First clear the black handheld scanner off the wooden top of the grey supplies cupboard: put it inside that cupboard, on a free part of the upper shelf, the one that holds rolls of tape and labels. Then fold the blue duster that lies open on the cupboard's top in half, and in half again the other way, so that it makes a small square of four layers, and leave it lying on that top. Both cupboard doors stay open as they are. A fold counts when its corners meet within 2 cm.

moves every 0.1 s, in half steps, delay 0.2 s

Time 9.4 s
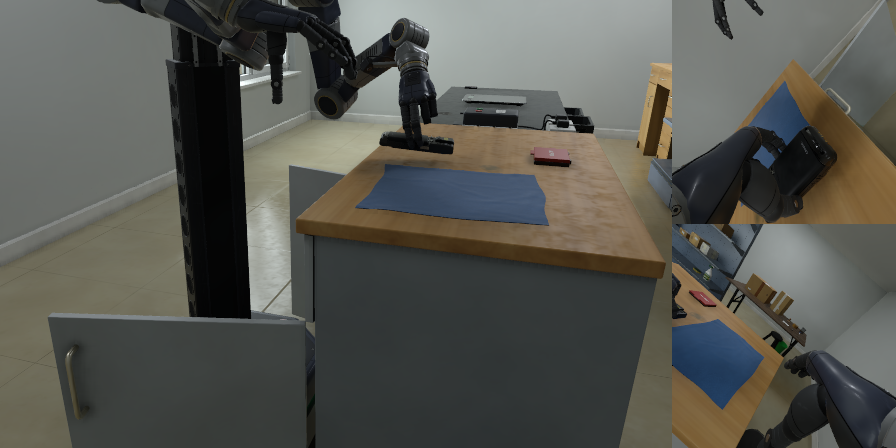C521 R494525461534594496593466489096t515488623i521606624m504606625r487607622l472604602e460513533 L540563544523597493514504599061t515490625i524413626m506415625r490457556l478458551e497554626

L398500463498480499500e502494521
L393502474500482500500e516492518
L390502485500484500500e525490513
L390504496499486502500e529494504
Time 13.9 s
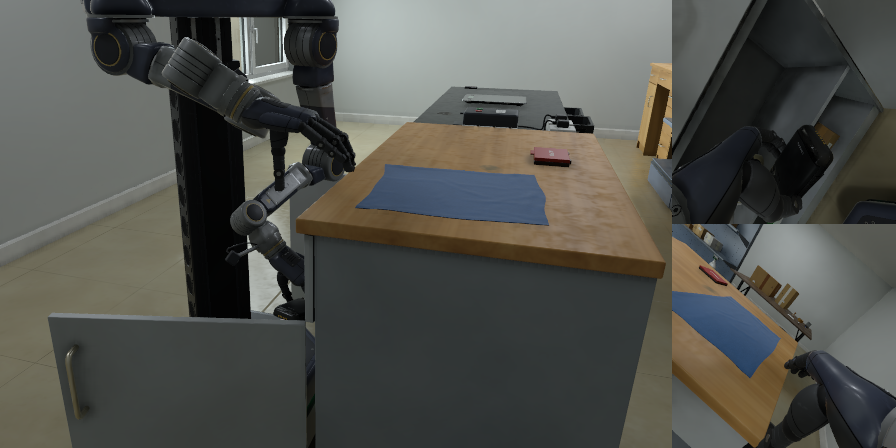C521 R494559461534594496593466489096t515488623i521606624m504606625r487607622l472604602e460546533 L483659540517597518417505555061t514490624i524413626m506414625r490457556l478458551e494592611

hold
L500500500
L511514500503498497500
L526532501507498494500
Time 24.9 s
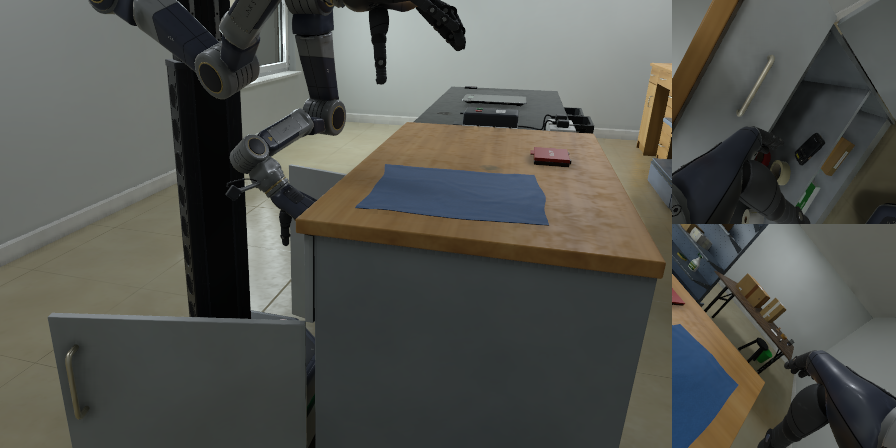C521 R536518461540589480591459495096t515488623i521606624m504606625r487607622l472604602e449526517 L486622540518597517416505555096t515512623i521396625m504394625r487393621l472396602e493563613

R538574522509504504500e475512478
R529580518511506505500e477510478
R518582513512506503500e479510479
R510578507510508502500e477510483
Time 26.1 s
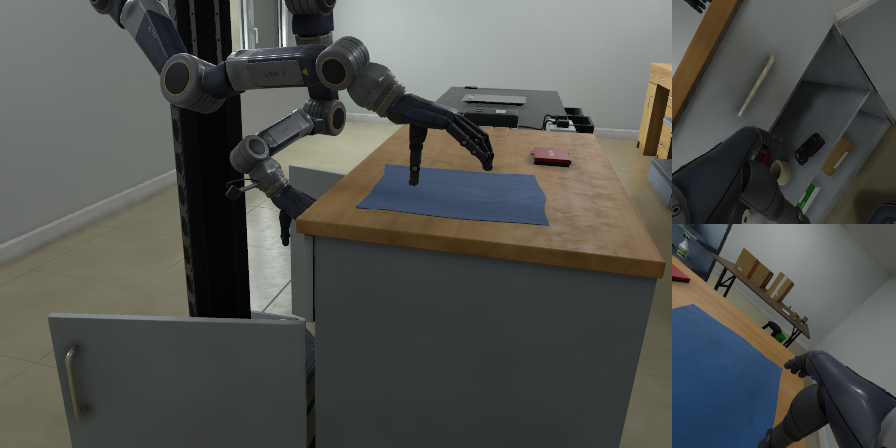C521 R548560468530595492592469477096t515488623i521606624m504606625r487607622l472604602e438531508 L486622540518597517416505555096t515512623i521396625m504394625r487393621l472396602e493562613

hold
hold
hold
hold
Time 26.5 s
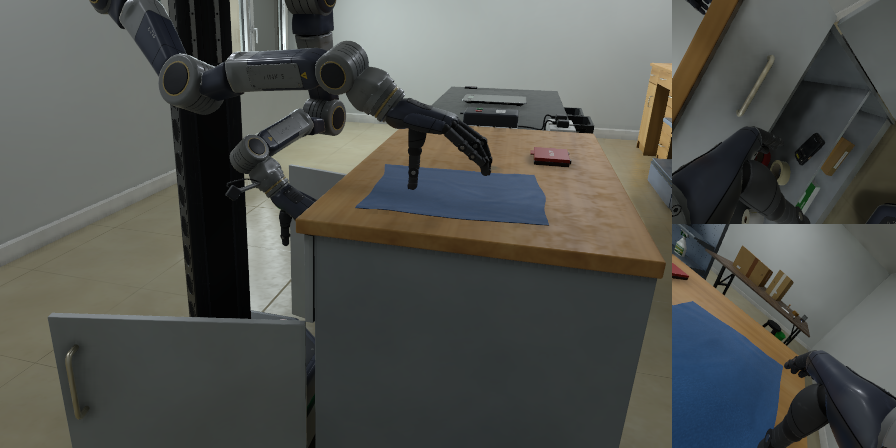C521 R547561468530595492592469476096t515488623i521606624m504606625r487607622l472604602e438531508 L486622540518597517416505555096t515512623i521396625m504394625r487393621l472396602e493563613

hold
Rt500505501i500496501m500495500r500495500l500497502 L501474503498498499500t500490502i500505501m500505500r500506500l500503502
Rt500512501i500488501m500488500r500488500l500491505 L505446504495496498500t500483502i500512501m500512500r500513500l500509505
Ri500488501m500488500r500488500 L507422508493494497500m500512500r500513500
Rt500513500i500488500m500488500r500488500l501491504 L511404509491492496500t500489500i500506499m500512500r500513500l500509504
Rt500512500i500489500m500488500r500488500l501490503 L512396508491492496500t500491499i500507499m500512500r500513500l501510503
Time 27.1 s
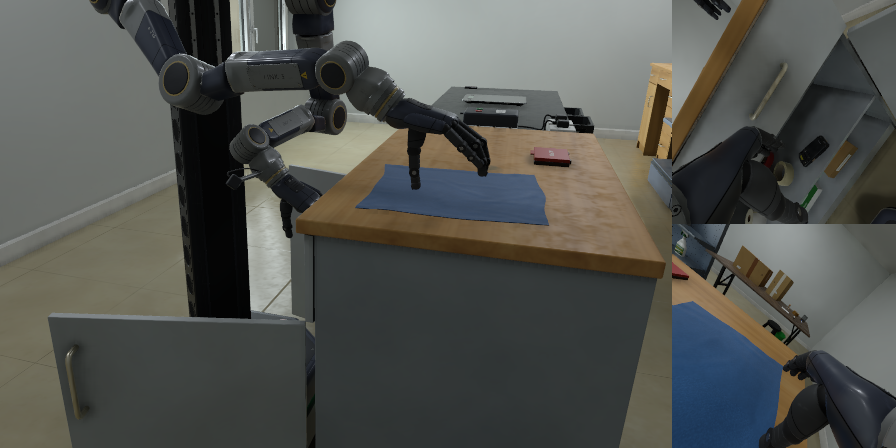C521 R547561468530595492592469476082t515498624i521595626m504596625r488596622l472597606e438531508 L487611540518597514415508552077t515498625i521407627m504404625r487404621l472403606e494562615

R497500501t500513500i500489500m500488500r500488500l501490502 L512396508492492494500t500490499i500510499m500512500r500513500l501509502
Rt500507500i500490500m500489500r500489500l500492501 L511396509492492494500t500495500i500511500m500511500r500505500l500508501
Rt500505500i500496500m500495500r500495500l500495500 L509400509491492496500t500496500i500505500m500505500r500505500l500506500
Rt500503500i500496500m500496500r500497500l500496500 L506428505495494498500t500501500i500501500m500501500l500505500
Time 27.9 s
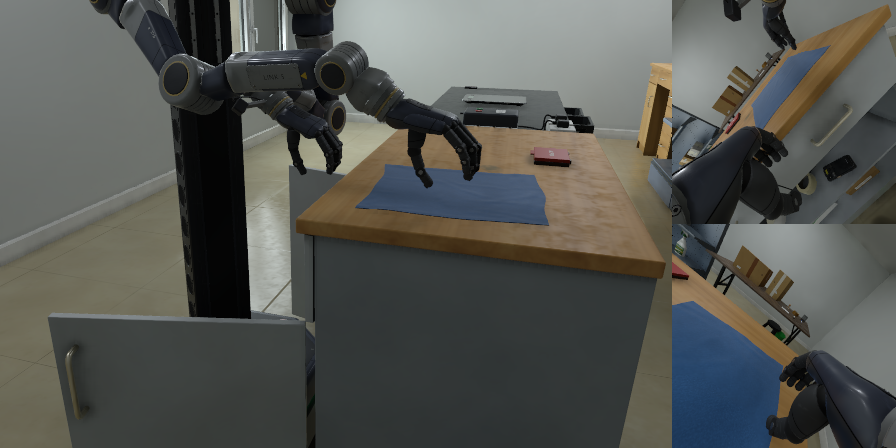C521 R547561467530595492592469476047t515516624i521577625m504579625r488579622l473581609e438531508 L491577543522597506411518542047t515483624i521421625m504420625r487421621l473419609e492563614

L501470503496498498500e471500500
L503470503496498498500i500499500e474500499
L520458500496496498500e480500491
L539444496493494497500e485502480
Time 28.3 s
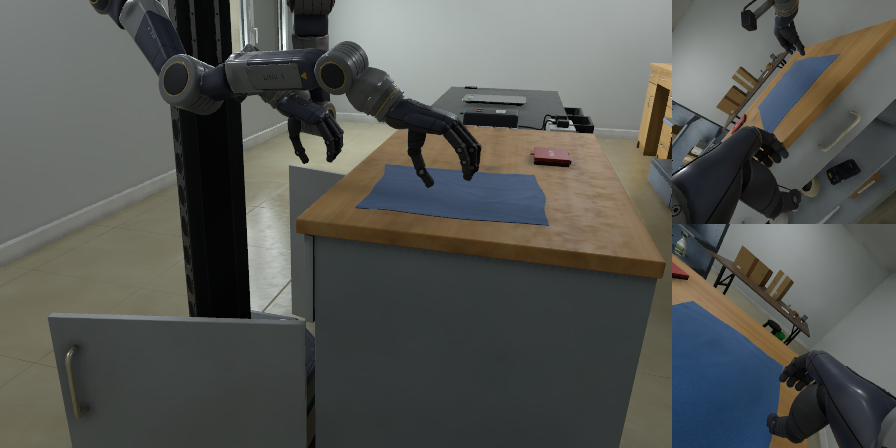C521 R547561467530595492592469476047t515515624i521578625m504578625r488579622l473581609e438531508 L492570543523597504411520540047t515484624i521422625m504422625r487421621l473419609e485563614

L559448492491494496500e485502484
L582472484493494497500e482500496
L595490479495494498500e482498501
L600498477495494498500
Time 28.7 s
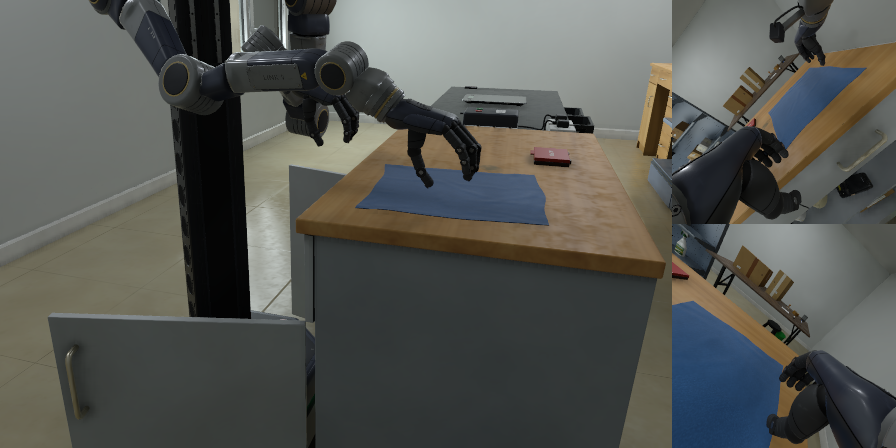C521 R547561467530595492592469476048t515515624i521578625m504578625r488579622l473581609e438531508 L506561541525597500409523535048t515485624i521422625m504422625r487421621l473419609e482563612

L601500476493494497500
L601500476493496497500
L600500477493496497500
L600500477493494497500
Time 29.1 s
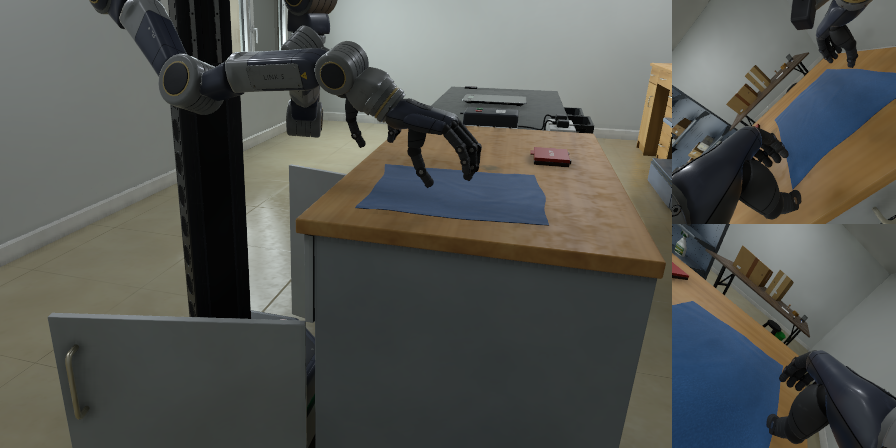C521 R547561467530595492592469476048t515515624i521578625m504578625r488579622l473581609e438531508 L528560535526596498408526531048t515485624i521422625m504422625r487421621l473419609e482564608

L601500476493494497500
L601500476493494497500
L591500478493496497500
L572500482495496498500
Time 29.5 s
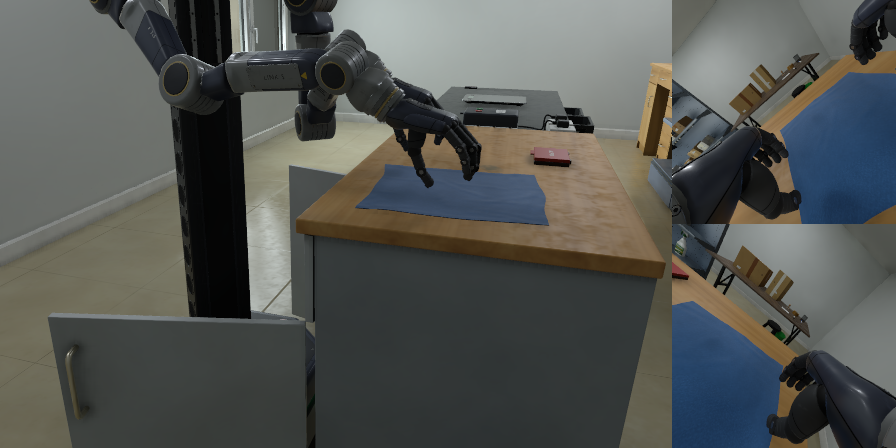C521 R547561467530595492592469476048t515515624i521578625m504578625r488579622l473581609e437531508 L551560530528596495408529526048t515485624i521422625m504422625r487421621l473419609e491564601

L547500488
hold
hold
L497498501
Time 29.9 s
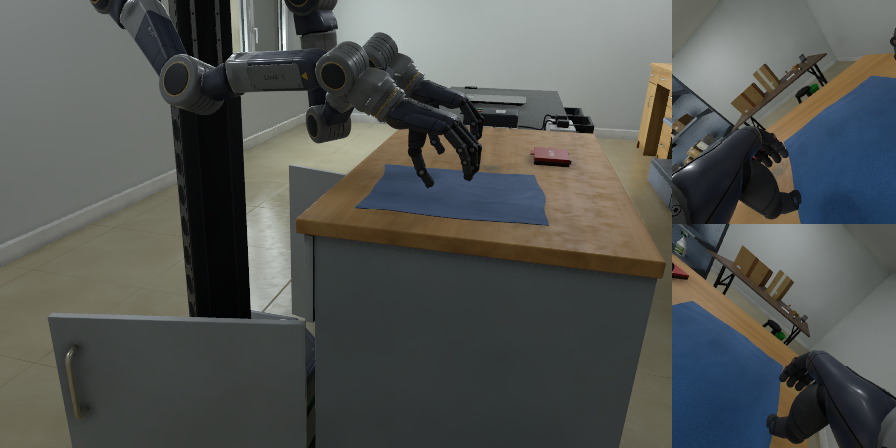C521 R548561467530595492592469476048t515515624i521578625m504578625r488579622l473581609e437531508 L563561527529595493408530523048t515485624i521422625m504422625r487421621l473419609e496563597

L498498499498500499500
hold
hold
hold
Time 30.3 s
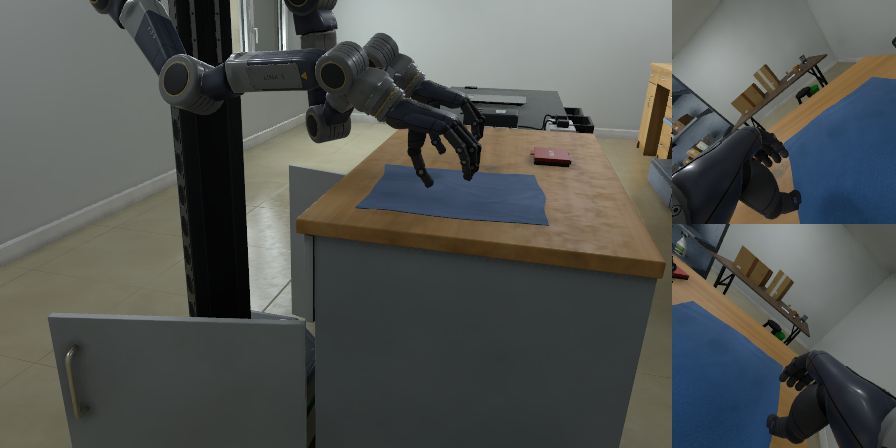C521 R547561467530595492592469476048t515515624i521578625m504578625r488579622l473581609e437531508 L563561527530595492408531523048t515485624i521422625m504422625r487421621l473419609e496563597

hold
R497496501 L497498503
hold
L497498503
R497498503
hold
R497500501 L497500501
R499508502 L497508501
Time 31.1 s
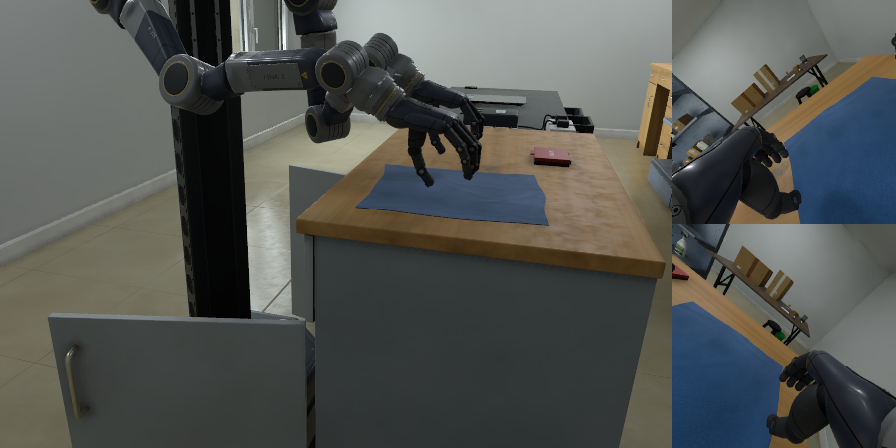C521 R547560468530595492592469476048t515515624i521578625m504578625r488579622l473581609e437531508 L562560527530595492408531523048t515485624i521422625m504422625r487421621l473419609e496563597

R501518503 L500518500
R502528501500498500500 L502528501
R502534501 L503534503
R502528501500500500500 L501530503
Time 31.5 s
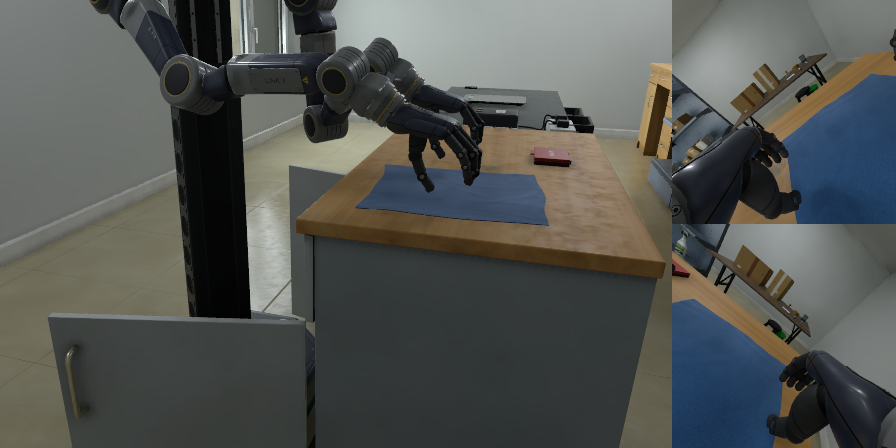C521 R548565468530595492592469477048t515515624i521578625m504578625r488579622l473581609e438531508 L563564527530595492408531523048t515485624i521422625m504422625r487421621l473419609e494564599

R499522502 L498520499
R499514502 L497514501
R497510503 L497510501
R492506503501500503500 L495508502502498501500
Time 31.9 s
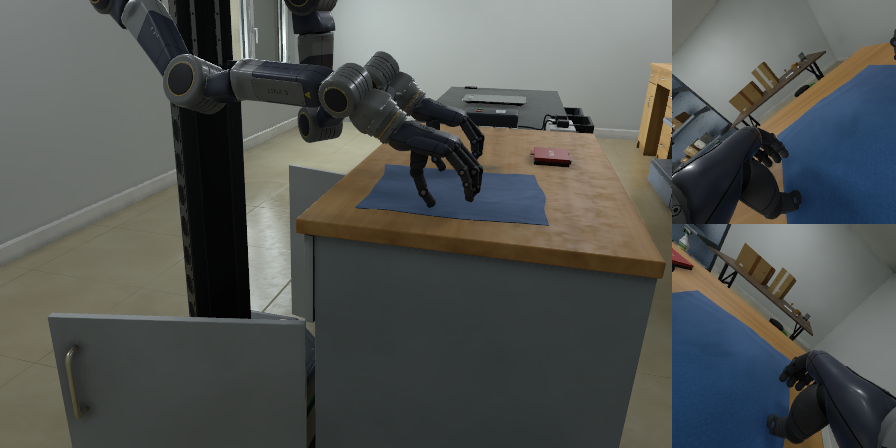C521 R549570468530595492592469477048t515515624i521578625m504578625r488579622l473581609e439531509 L563570527530595492408531523048t515485624i521422625m504422625r487421621l473419609e491564600

R488506501502500505500 L490508502503498503500
R486506502503500508500 L486508502503500508500
R480506504501500512500 L480508504503502512500t500505501
R477506507503500517500t500496501 L478506505504500515500t499507501
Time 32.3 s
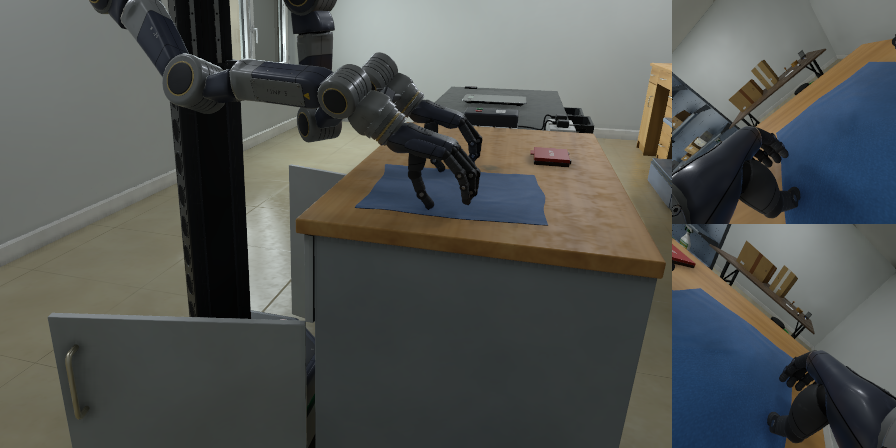C521 R547571468527596494593472477045t515518624i521578625m504578625r488579622l473581609e439531509 L562571528527596494407528523043t515479624i521422625m504422625r487421621l473419609e491564600

R477508507504500520500t500495501 L478508505505500518500t499509501
R478508505504500520500 L478510505506500520500t499509501
R480508504506500520500t500495501 L480510504506500520500t500510501
R483508503505500518500t500495500 L483508503505500518500t500510500
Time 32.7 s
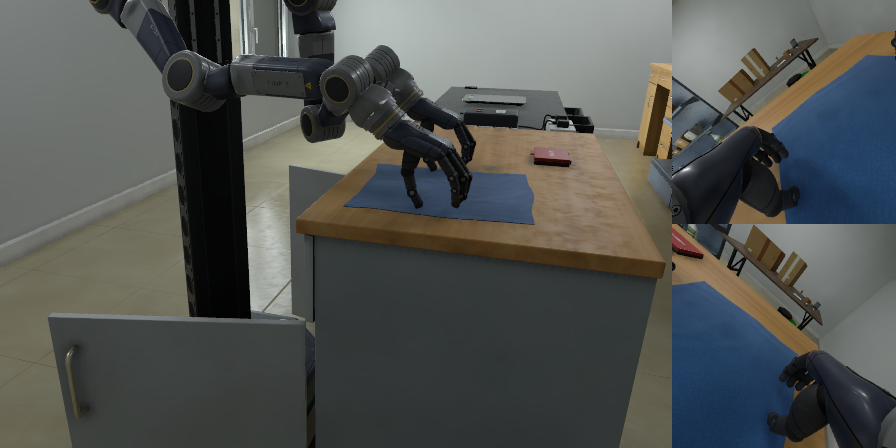C521 R542571469514599496596485476046t515517624i521578625m504578625r488579622l473581609e440529508 L557571529514599496404515523044t515481624i521422625m504422625r487421621l473419609e494564598

R485506504504500515500 L485508504504500515500t500510500
R485506504503500512500 L485508504503500512500
R488504503501500507500 L488506503503500508500
R492504503500500504500 Lt501503500
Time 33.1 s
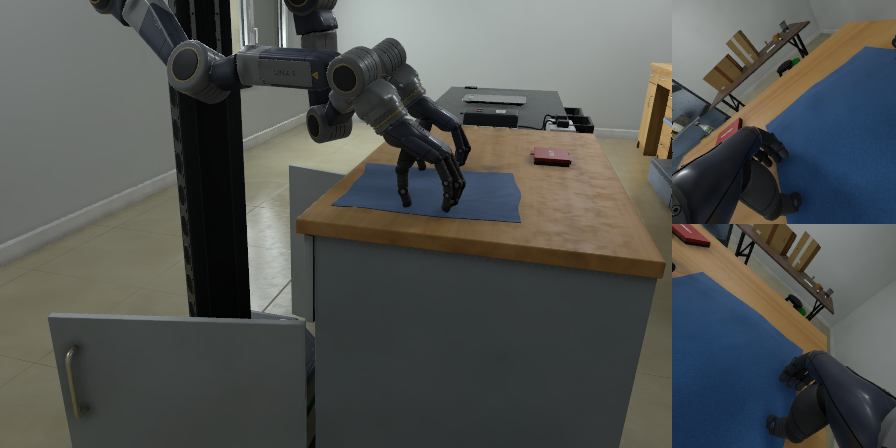C521 R540572470503600500597497476049t515514624i521578625m504578625r488579622l473581609e442525507 L554572529503600499403503523051t514488624i521422625m504422625r487421621l473419609e497563596

Rt500499500 Lt501497500i500502500m500501500r500506500l500506500
R496502500 Lt501490500i500504500m500502500
Rt500500501 Lt501484498i500507499m500503499
Rt500501500 Lt501485498i500507499m500504499r500503500l500503500
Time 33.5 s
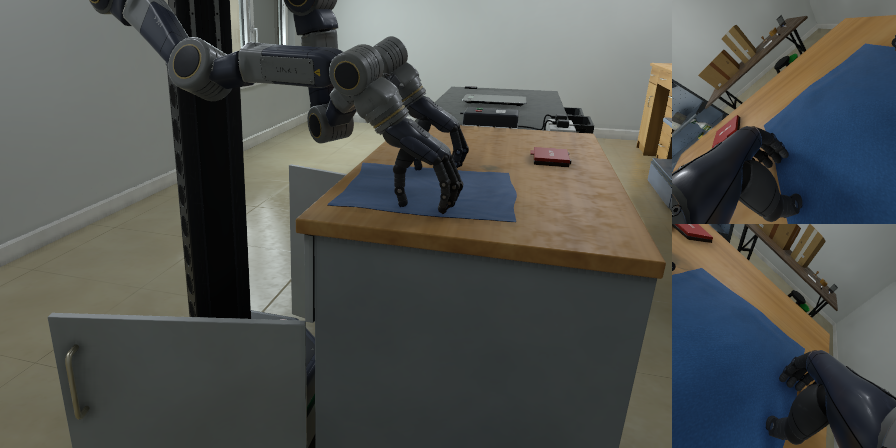C521 R539573470500600500597499476050t515513624i521578625m504578625r488579622l473581609e443525507 L554572529501600500403501523049t515487624i521423625m504423625r487425621l473424609e498563596

Rm500501500 Lt501491499m500504500r500504500l500504500
Rt500501500 Lt500499500m500504500r500505500l500505500
Rt500502500 Lt500502501r500504500l500504500
Li500502501m500502501r500504500l500503500
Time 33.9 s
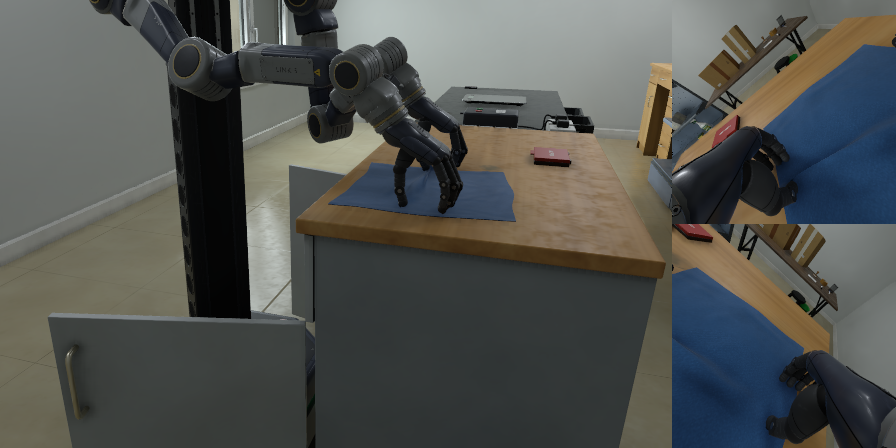C521 R539573470500600500597500476050t515513624i521578625m504578625r488579622l473581609e443525507 L554572529502600500403502523030t516474623i521429624m504428624r487430621l473428609e497563596

Ll500503500
Rt499502500 Lt500502501l500502500
Lt500506501i500496500m500496500r500496501l500496501
Rt500503500 Lt500515502i500486501m500486501r500485502l500487501
Lt500523500i500477500m500478500r500479501l500478499
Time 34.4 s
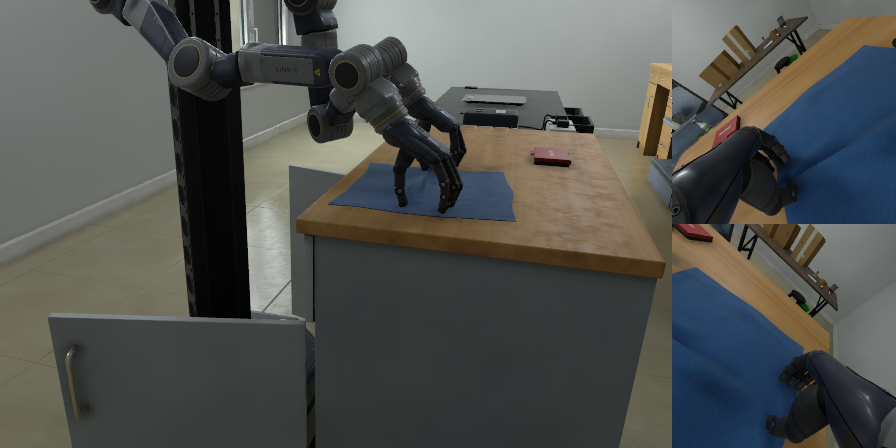C521 R539573470500600500597500476049t515514625i521578625m504579625r488579622l473581609e443525507 L554572529502600500403502523030t515476624i521431625m504429625r487434621l472432609e497563596

Rt500502500 Lt500523500i500479500m500481500r500477499l500478497
Lt500519499i500488499m500484499r500484498
Lt500514498m499489499
Lt500511498m499491499l500498499
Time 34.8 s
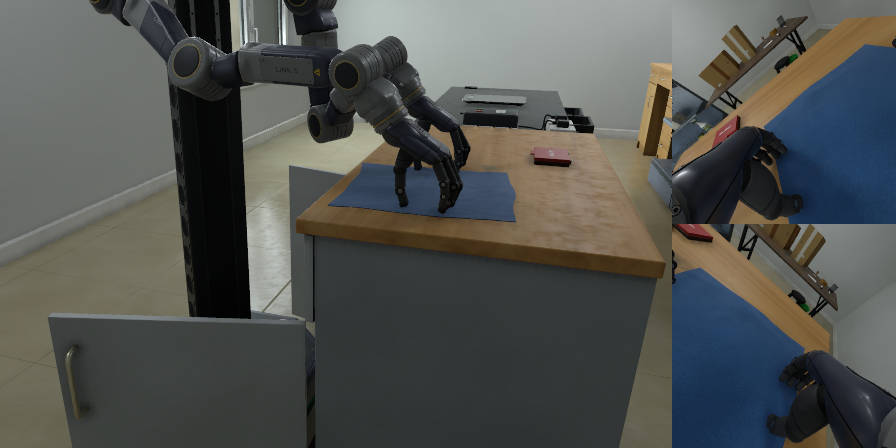C521 R539573470500600500597500476048t515515625i521578625m504579625r488579622l473581609e443525507 L554572529501600500403501524071t515495625i521407626m504410625r487410622l472408608e498563596

hold
Lm500497500
Lt500500501r500501500
Lt500491502i500503500m500503501r500505500l500504502
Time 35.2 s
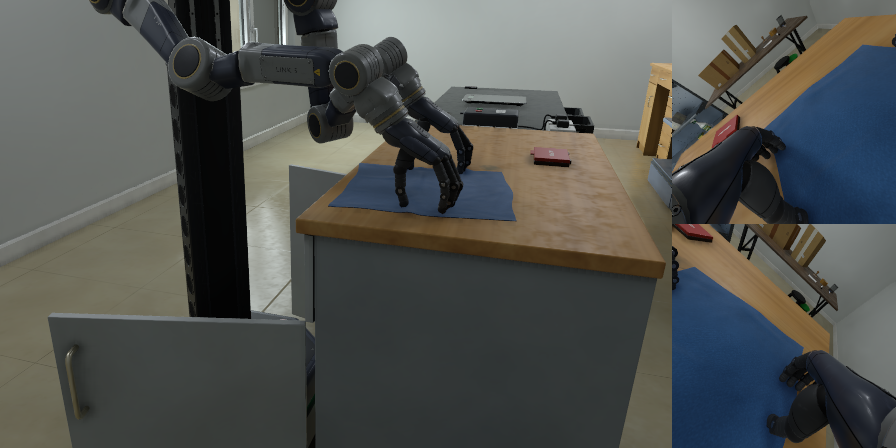C521 R539573470500600500597500476048t515515625i521578625m504579625r488579622l473581609e443525507 L553573529502600500403502524088t515507623i521405625m504401624r487405621l472404607e497563596

Lt500485502i500505501m500505501
Lt501479502i500508501m500507501
R497502501 Lt501480501i500508501m500506501
Rt500501499 Lt501488500i500505500r500502500l500502501
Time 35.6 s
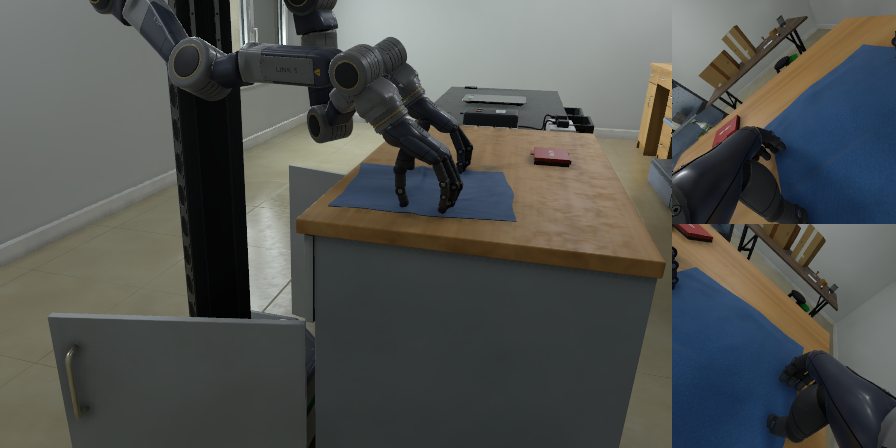C521 R539573470500600500597500476048t515515625i521578625m504579625r488579622l473581609e443525507 L553572529501600500403501524078t515500625i521409626m504404625r487409621l472408608e498563596

Lt500496500i500501500m500502500r500503500l500503501
Lt500499499i500501499m500503499r500505500l500505501
Rm500499500 Lm500504499r500505500l501505500
Lt500500499r500505500l500504500
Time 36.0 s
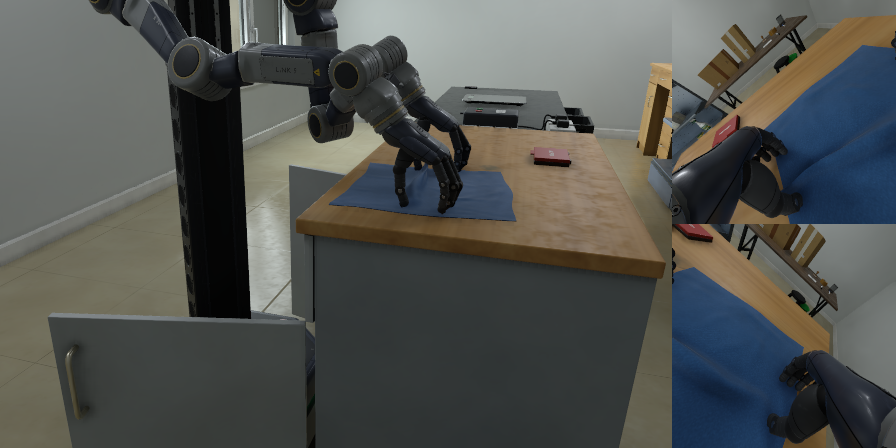C521 R539573470500600500597499476047t515516624i521578625m504579625r488579622l473581609e442525507 L553572529501600500403501524061t515488625i521415626m504408625r487412621l472411609e498563596

Rt500500501 Lt500499500i500502500m500504501r500505500l500504500
Lr500505500
Lt500499500l500503500
Rt501499500 L497500501m500502500
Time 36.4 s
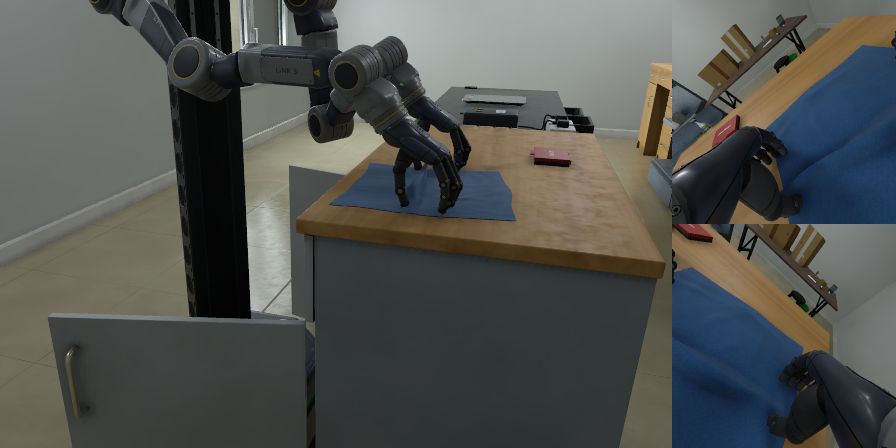C521 R539573470501600500597499476047t515516624i521578625m504578625r488579622l473581609e442525507 L553572529501600500403501524059t515489624i521416625m504413625r487418621l472417609e498563596

L497494501
L497486501i500501500m500502500r500501500l500501500
L497476501r500502500
Rm500501500 L497472501t500509500i500492500m500494500r500488500l501491499
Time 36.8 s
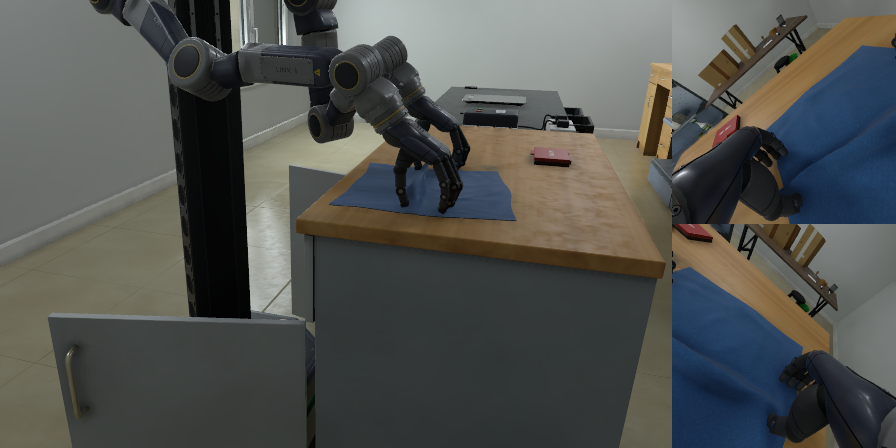C521 R539573470500600500597500476047t515516624i521578625m504578625r488579622l473581609e443525507 L553572530501600500403501524056t515488624i521418626m504415625r487421621l472419609e498563595

L498472499t500513500i500488500m500490500r500484500l501487498
L498482499
Rt500499501 Ll500495499
L499498502l499497499
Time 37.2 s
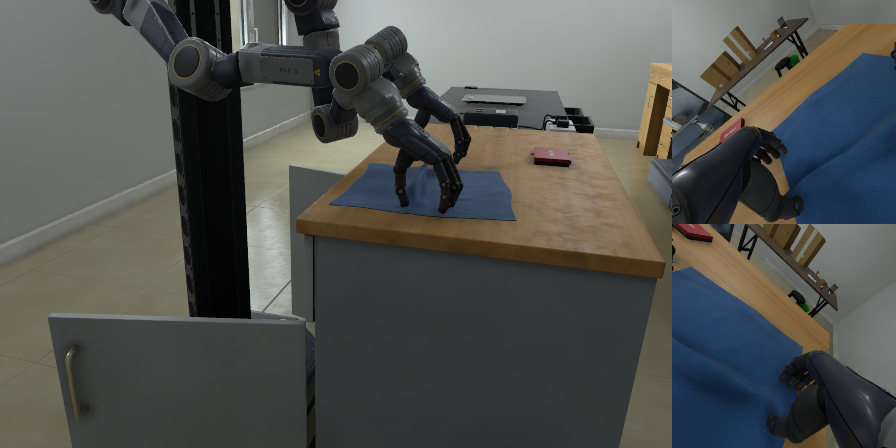C521 R539573470500600500597499476047t515516624i521578625m504578625r488579622l473581609e442525507 L553566529502600500403502524073t515497624i521409626m504408625r487409622l473409608e501562593

hold
Rt500498500
hold
L493500501t500491500i500507500m500508500r500509500l500508502
L488498501t500487500i500511500m500512500r500513500l500512502
L480498500t500488500i500511500m500512500r500513500l500511501
